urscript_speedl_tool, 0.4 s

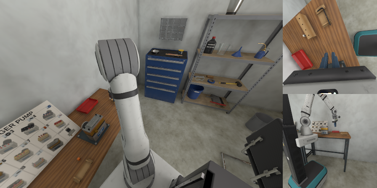R -211 536 549, -19 97 15, 74 25 -63, 11. Base. Head -51 40. Camera 1496, 0 64 76, 100 0 0

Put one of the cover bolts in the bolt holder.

speedl(in_tool([-0.233, 0.036, -0.091, -0.36, 0.11, 0.54]), a=5)
rq_move(229)
set_base([0.000, 0.000, 0.000])
set_head([0.00, 0.00])
